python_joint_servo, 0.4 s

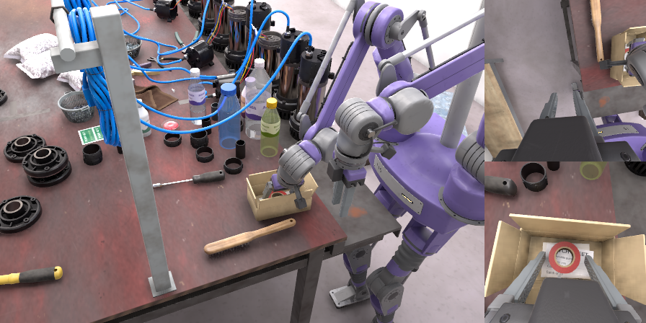R joints -23 34 140 -24 97 118, 415 -86 38, -5 -42 -90, -99 10 0, 74. L joints -1 -1 105 0 85 -5, 394 170 241, 0 0 -100, -11 -99 0, 29. Torso joints 319. Camera 853 718 972, -28 -70 -66, -93 37 0
right.servo_j([-0.397, 0.592, 2.449, -0.420, 1.701, 2.065])
right.gripper.move(0.074)
left.servo_j([-0.015, -0.009, 1.827, 0.002, 1.481, -0.095])
left.gripper.move(0.029)
torso.move(0.319)

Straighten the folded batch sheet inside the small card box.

right.servo_j([-0.403, 0.432, 2.259, -0.420, 1.704, 2.070])
